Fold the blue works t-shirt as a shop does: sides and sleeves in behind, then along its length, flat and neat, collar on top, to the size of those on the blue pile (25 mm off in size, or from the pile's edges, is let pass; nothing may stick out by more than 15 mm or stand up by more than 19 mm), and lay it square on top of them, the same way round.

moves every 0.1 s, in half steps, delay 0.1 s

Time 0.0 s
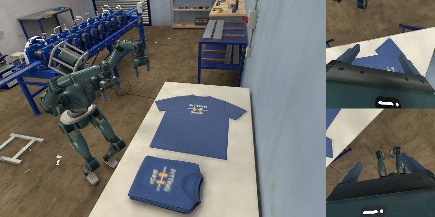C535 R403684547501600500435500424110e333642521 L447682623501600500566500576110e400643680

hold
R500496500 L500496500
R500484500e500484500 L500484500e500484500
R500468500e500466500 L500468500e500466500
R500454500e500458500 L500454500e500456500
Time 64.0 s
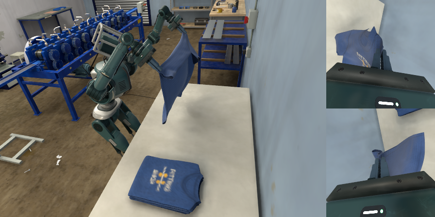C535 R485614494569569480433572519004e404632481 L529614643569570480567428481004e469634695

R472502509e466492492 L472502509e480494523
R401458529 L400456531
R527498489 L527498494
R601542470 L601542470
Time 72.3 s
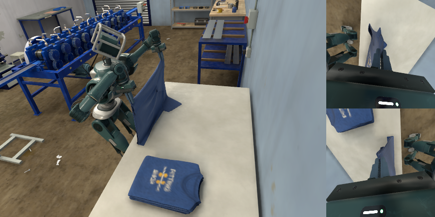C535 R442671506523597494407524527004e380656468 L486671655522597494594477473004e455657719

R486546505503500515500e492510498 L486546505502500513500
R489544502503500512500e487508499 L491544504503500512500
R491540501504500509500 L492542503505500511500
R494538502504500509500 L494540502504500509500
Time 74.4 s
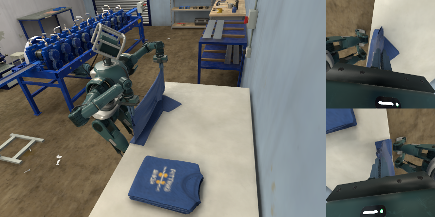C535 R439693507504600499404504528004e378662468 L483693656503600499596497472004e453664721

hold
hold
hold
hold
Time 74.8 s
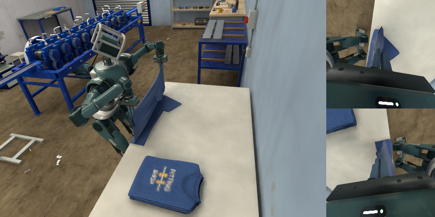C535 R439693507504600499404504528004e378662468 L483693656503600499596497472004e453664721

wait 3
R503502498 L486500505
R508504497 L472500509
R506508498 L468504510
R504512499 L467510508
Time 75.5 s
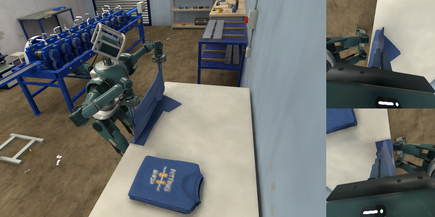C535 R440694507504600499404504528004e378662468 L479693657504600499596496472004e451664722

R503514501 L471514507
R500514500 L478514507
R502512499 L488512503
R504510499 L496510501
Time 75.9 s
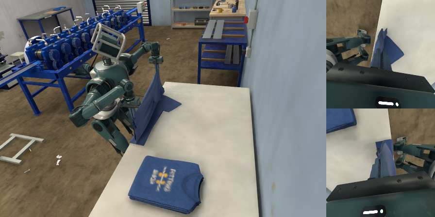C535 R441697507504600499404504528004e378663467 L473696659504600499596496472004e446666725

L500506500
hold
hold
hold
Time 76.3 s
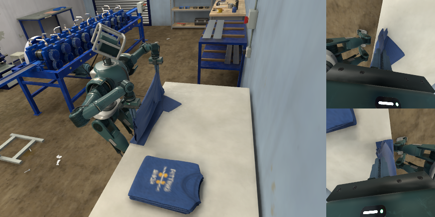C535 R441698507504600499404504528004e378663467 L473697659503600499596497472004e446667725

hold
hold
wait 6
R503502498501500502500 L511502498
R509504496502500503500 L518504495499500503500
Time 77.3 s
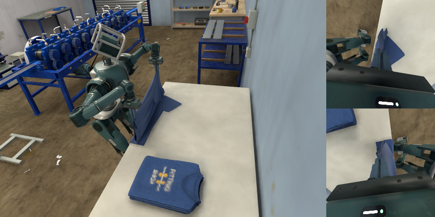C535 R441698507504600499404504528004e378663467 L473697659503600499596496472004e446667725

R514506495501500504500 L524506493501500504500
R515508494501500504500 L529508493502500506500
R518512495502500506500 L530512491502500506500
R520514494503500508500 L530516491502500506500e521488485
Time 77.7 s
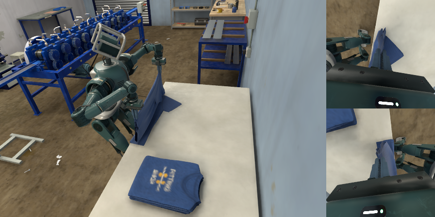C535 R444699506500600500404500528004e381662467 L479699657500600500596500472004e450666723

R520516494503500508500 L533518492502500506500
R520518494502500506500 L535516491502500506500
R520518494502500506500 L535518491502500506500
R522516493502500506500 L537518490502500506500
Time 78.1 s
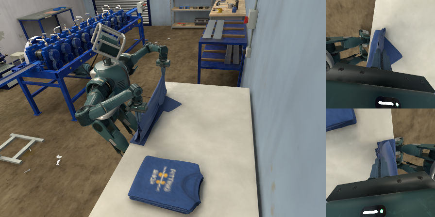C535 R449703504495600502404494528004e386662468 L487703655494600501596506472004e455664720

R522516493503500508500 L537516490503500508500
R523516494501500509500 L535516491503500508500
R523516494501500509500 L532518490503500508500
R522518493502500506500e522494504 L530518491502500506500
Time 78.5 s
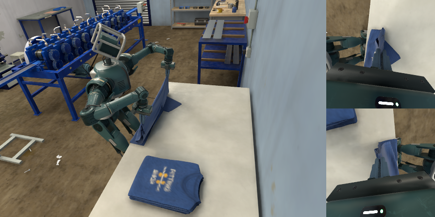C535 R454707503488599503405488528004e392662468 L495706653488599503595512473004e462664715

R520518494501500504500 L528518491502500506500
R517516493501500504500 L524516493
R515516494501500504500 L520516494502500503500
R512514497502500503500 L517514496
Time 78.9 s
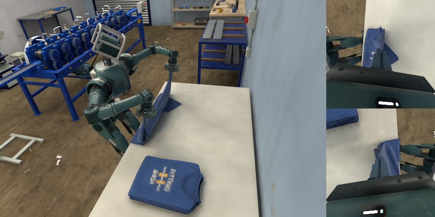C535 R458711501484599504405484527004e397661469 L500710651484599504595516473004e467664711

R506508498 L511508498
R502502499
hold
hold
hold
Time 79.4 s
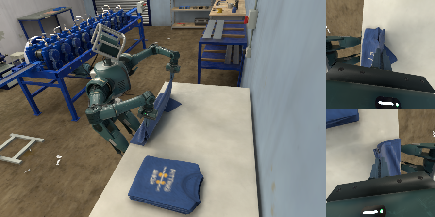C535 R459712501484599505405483527004e399662469 L502712651484599505595517473004e469665709

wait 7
R504504499501500504500 L506504498501500504500
R506508498501500509500 L512508497503500508500
R508510497502500511500 L515512494503500512500
R508512497504500509500 L517512493503500512500
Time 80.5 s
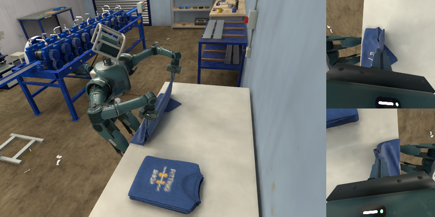C535 R460714501480598506406479527004e401662470 L504713650480598506594521473004e470665708

R509514499503500512500 L520514494505500511500
R511514498503500512500 L521516495503500512500e521498474
R511516498505500514500 L523516494503500512500
R508518497506500515500 L524516493505500514500
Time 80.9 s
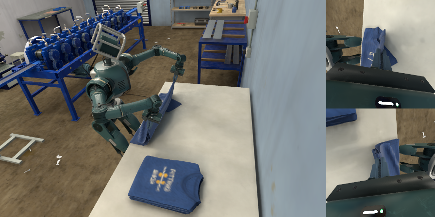C535 R462717500471595509408470527004e406662471 L508716649470595508591531474004e475665702

R509522496504500517500 L523520491506500515500
R509522496504500517500 L523524491504500517500
R506524498504500517500 L522526493505500518500
R504526499504500517500 L518528495507500517500e527508450
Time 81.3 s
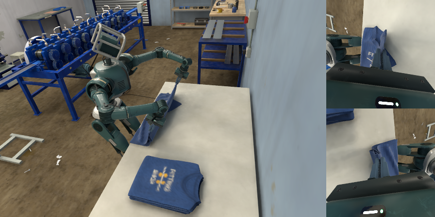C535 R464721500459590512413457525004e413664474 L514721647459590511587543475004e481667693

R503532501505500518500 L514530495507500517500e524498450
R500534500506500520500 L512534497505500518500
R502534499506500515500 L514534495505500514500
R506534498502498511500 L517534496504500509500
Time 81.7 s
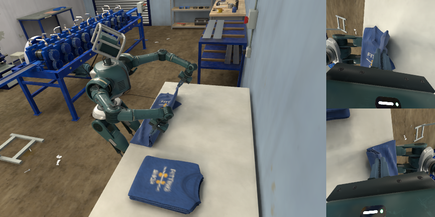C535 R465728500447583516420445523004e420668477 L517728646446583515580556477004e486669682

R517530496 L520530494
R529528493 L524528493
R535526491499500498500 L526524492499500498500
R538524489499500496500 L528522491498500497500
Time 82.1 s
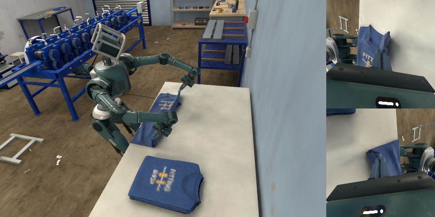C535 R469735499444581516422442522004e426672481 L522735645444581516578558478004e489674674

R535522488498500494500 L526524492498502494500
R534522489498500494500 L525524495500502493500
R534524489498500494500 L524524493498500494500
R532526490498500494500 L522524493498500494500
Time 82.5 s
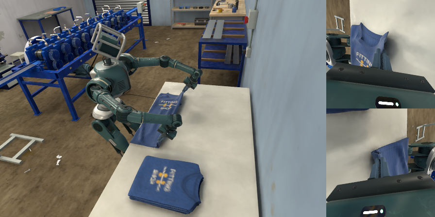C535 R477740496447584515420445523004e432675486 L528740643448584515580555477004e490677667

R529524493498500494500 L521524495498500494500
R526522492498500494500 L521524495498500494500
R524522493498500494500 L520522494499500496500
R523522494497500495500 L518520495499500496500
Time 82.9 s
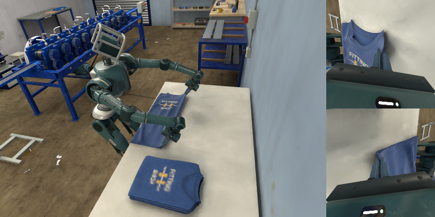C535 R483745494451586514417449524004e437678490 L533745642451586514583551476004e491681660

R518520495497500495500 L514520495499500496500
R515518494499500496500 L514518495499500496500
R514516495499500496500 L514516495499500496500
R512514497 L511514498499500496500
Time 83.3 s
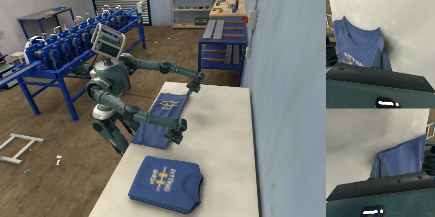C535 R487750493454588514416452524004e440680494 L536749641454588513584548476004e490684652

R508508497499500498500 L506506498
hold
hold
hold
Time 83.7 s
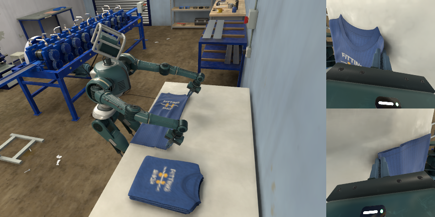C535 R489751493455588513415453524004e442682496 L537751640455588513585547476004e490686648

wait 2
R494496502500500500510 L497498502500500500510
R489494502500500500524 L491496504500500500524
R489494505 L489494505
R491494504 L489494502
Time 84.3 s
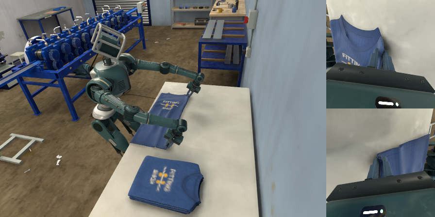C535 R488750493455588513415453525018e440681494 L536750641455588513585547476019e490684653

R494496502 L493496500
R497498499 L499498503
R498500489501500497500 L504498509499500498500
R495498479498500494500 L505500518497500495500
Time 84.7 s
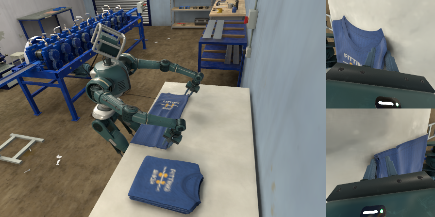C535 R486750494455588513415453524028e439680492 L535749641455588513585547476028e491683658

R492498474497500492500 L506498527497500492500
R490498471497500492500 L510498532499500491500e497484538
R489498466498500489500e476484475 L511498534498500489500e496482544
R491496465498500489504 L510494532496500491503e492484544
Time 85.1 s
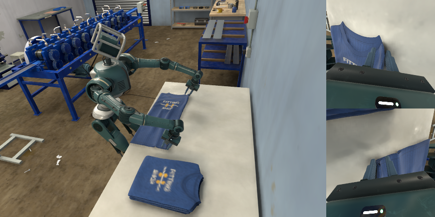C535 R485749488460591512413458525028e435679488 L536749647460591512587542475028e490681665

R494482477499496491500 L506482523498496489500e493480543
R499470491499490491505 L500472510499490491509e490478543
R502460499499486488500 L494462502500486490500e492470542
R503454501499484488506 L492456498499484488506
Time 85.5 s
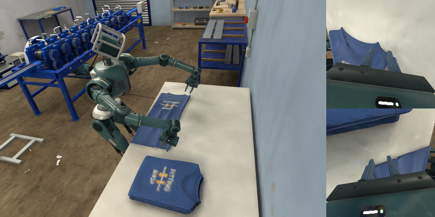C535 R483746483466594509409465522037e429674483 L537745652466594509591535477037e489676675

R504450502499484488500 L488452496499484488500
R506450505500482486507 L484450494501482487506
R507452510500480486500 L478452489500480486500
R507454514500480486506 L472454483499480484507
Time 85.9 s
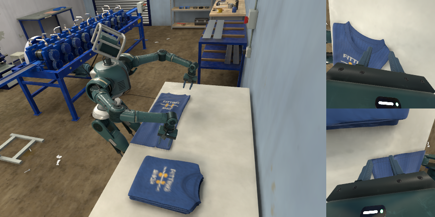C535 R484735484475597505404475510050e424668479 L534735651475597505596526490049e485669686

R510456518500480486500 L467456479499480484500
R511458519500480486506 L461460475500478486505
R511464524500480486500 L458464470500480486500
R512468525500482486505 L455468470498482487505
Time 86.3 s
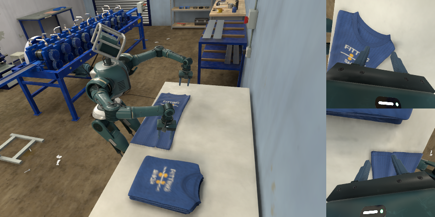C535 R486725487486599502401486495062e420664477 L527725646486599502599514505061e480664695

R512474528500482486500 L454474468499482488500e483482521
R512478528499484488503 L456478467499482488504e487480513
R510482525500486490500 L460482469500486490500
R507488522502488492500 L466488475500490493500
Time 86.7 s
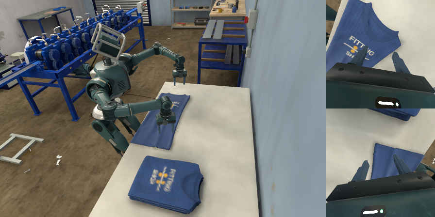C535 R489719493496600500402496482070e418662476 L517719639497600500598503519070e476661700

R505494511 L480494485499494496500
R502498503499498498500
hold
R500500500 L500500500
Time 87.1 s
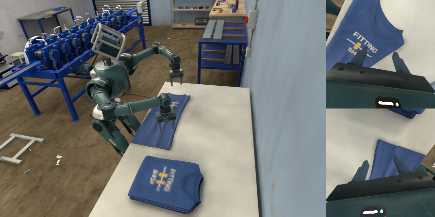C535 R490717496500600500403500476070e417661476 L512717635501600500597499524070e475660701

R502500506 L495500496
R508502533500496500500 L473502475500494500500
R514504563500490500500 L449502453500488500500
R517506582500486500500 L434504438500486500500
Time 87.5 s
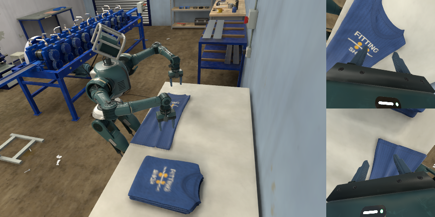C535 R491717499500600500403500475070e419661477 L510718633500600500597500526070e476660700

R520506590500484500500e545492530 L428506433500484500500
R520508593500482500500 L426508430500482500500e525486454
R521508595500480500500 L424508428498482501500e526484446
R521510595503478501500 L426510430498480501500e527488440
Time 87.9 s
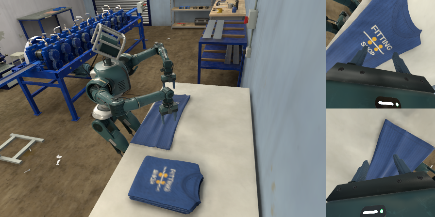C535 R495719519500600499407500463070e428660483 L494719619501600500593499537070e481658692

R521514592503478501500 L428514430498478501500e527492433
R520516586500478500500 L433516434500476500500
R519516581499476498500 L438518438500476500500
R517520575502476499500 L443520442497476499500
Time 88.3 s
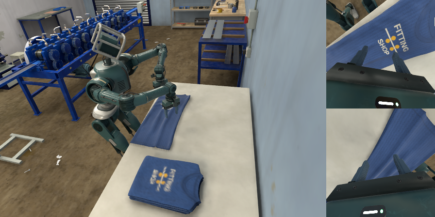C535 R499722539500600500414500448070e440661494 L478722604500600501585500552070e487655677

R516522569502476499500 L450522447497476499500
R513524559500474500500 L456524453500474500500
R512526553500474500500 L462526458500474500500e507504442
R510530544500476500500 L469528465498474501500e502506450
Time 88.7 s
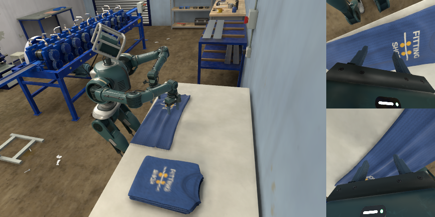C535 R503726554500600500426500433070e448663504 L467726592500600500574499567070e490657661

R509532538500476500500 L475530471498476501500
R507532529502476499500 L479532476500476500500
R506532523502476499500 L484534480500476500500
R505534518500476500500 L489534483497476499500
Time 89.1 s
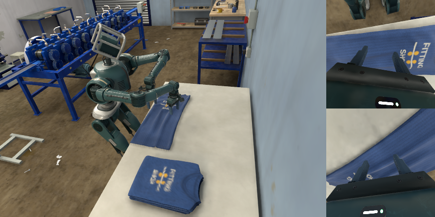C535 R505733563500600500440500420070e452668510 L461733585500600501560500580070e490659651

R506534515499478498500 L492534488497478499500
R502534511499480498500 L494534492500480500500
R502534506500480500500 L495534493500480500500
R501532504500482500500 L498532497500482500500
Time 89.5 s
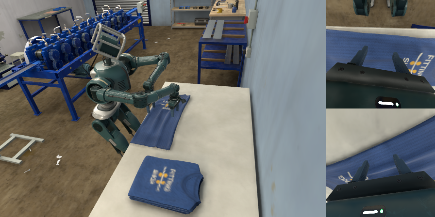C535 R506741566500600500454500411070e453672514 L459741582500600500545500589070e491664646

R499530503500484500500 L499530498500484500500
R501526502502486499500 L499526498500486500500
R500524500502488499500 L499524498499488498500
R500514500500492500500 L500514500
